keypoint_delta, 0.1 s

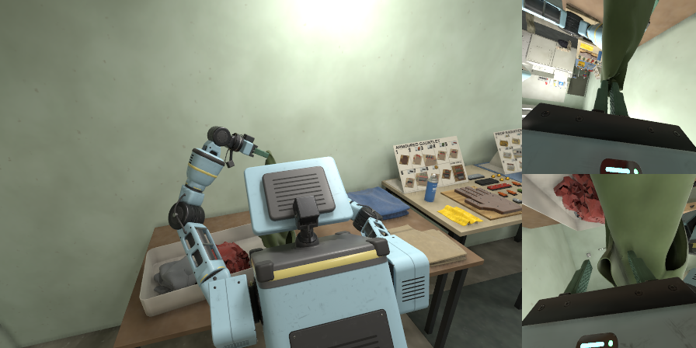R 23 639 1051, -86 27 -43, 45 0 -89, 65. L -16 335 966, 76 54 37, -44 0 90, 6. Base. Camera 906, -4 40 92, 100 9 0

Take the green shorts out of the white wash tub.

R496501497500500501499500501 L500500500502499495498499503 B500500500
